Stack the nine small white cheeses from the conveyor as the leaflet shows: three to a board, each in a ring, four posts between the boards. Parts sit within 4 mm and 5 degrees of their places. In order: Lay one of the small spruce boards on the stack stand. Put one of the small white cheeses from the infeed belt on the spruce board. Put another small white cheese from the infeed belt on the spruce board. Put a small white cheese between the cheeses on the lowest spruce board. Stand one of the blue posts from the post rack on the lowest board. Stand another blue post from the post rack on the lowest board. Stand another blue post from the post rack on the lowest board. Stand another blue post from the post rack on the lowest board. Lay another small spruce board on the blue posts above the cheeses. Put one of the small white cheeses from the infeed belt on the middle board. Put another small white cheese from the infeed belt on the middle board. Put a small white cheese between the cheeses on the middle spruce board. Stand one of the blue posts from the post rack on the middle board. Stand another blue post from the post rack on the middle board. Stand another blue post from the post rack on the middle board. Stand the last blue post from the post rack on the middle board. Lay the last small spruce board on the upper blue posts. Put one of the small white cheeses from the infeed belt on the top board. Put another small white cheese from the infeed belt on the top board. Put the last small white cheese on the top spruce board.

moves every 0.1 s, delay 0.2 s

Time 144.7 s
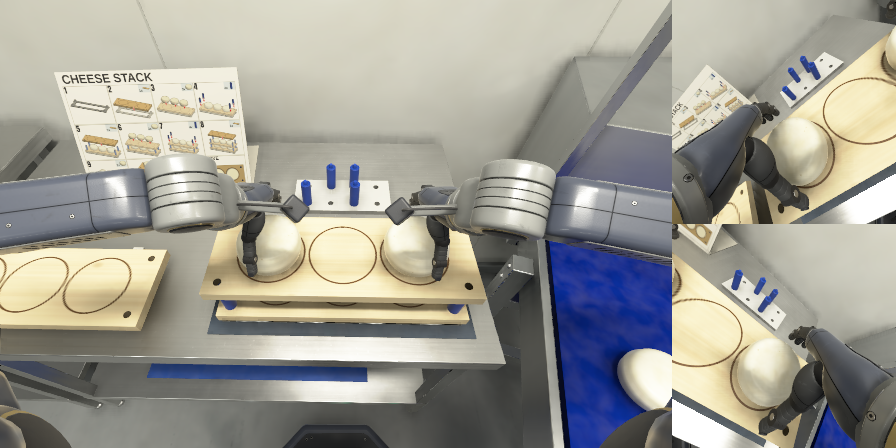C552 R538612331500600497494503600096t515474615i521619616m504619617r488619614l472615594e615555284 L470612333500600497488497401096t515525616i521381616m504381617r488380613l472385594e389554291 E500552

R523502497500516500500l499503497e504500490 L456485512501507500500
R524504497500518500500e505500490 L455488512501507500500
R527505496500518500500 L455489511501507500500
R529506496499517500500 L457489511501507500500
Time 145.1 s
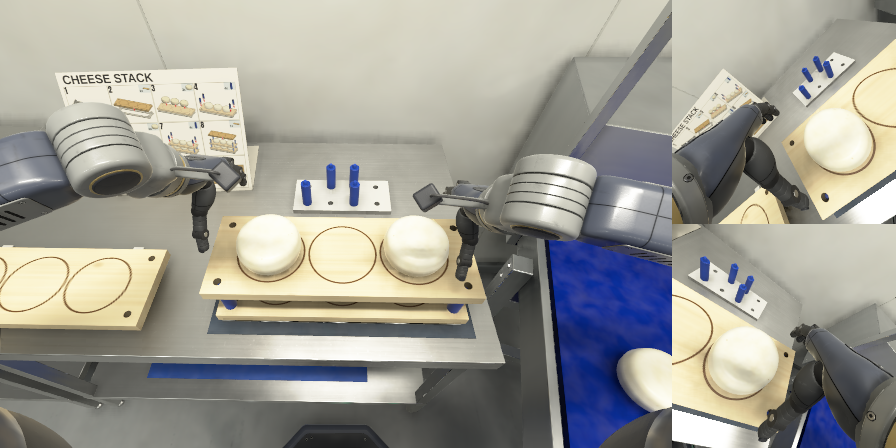C551 R550610330499600497514503599096t515470612i521624612m504624613r488625610l471619590e620552276 L451601338499600498480498402096t515525616i521381616m504381617r488380613l472385594e379550275 E500552

R532507495500517499500 L463490509501505500500
R535507495500517499500e506500482 L469493507501504500500
R535507495500517500500e505500481 L478495505501503500500
R535508494500518500500e506504481 L486496503500502500500
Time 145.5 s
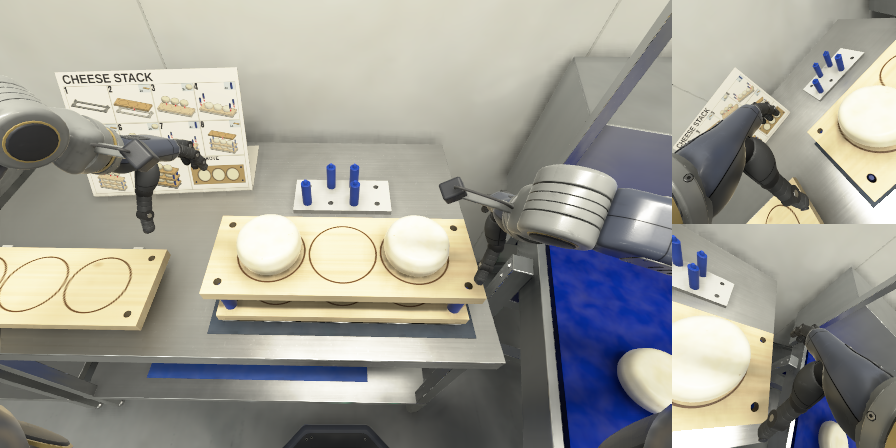C551 R563613328499600497540503591096t515470612i521624612m504624613r488625610l471621588e623553269 L434597343500600499471499404096t515525616i521381616m504381617r488380613l472385594e374554261 E500552

R535508493500517500500e504504482 L493498501
R534508492500517500500e503503483
R533508490500517499500e503503484
R533507489500517499500e502504484
